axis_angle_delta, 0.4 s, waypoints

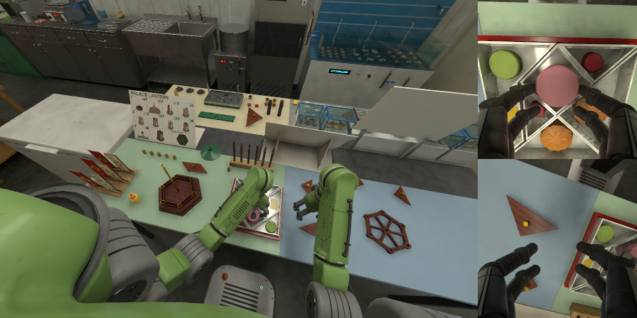R 401 -192 999, 0 0 -100, -34 94 1, 54, tips 18 -35 147, 18 35 147, -18 35 146, -18 -35 146. L 396 19 912, -4 0 -100, -2 100 0, 56, tips 18 36 146, 18 -37 147, -18 -33 146, -18 33 146. Base. Camera 105 17 1659, 59 15 -79, 24 -97 0

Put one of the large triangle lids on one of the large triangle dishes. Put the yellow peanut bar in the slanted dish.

right position: 0.0 0.0 0.0; rotation: -0.63 -0.40 0.66 0.1; gripper: 5.4; thumb: 0.0 0.0 0.0; index: 0.0 0.0 0.0; middle: 0.0 0.0 0.0; ring: 0.0 0.0 0.0
left position: 0.0 -0.1 -0.5; gripper: 4.1; thumb: 0.0 -0.2 -0.1; index: 0.0 0.3 -0.1; middle: 0.0 0.1 0.0; ring: 0.0 0.0 0.0
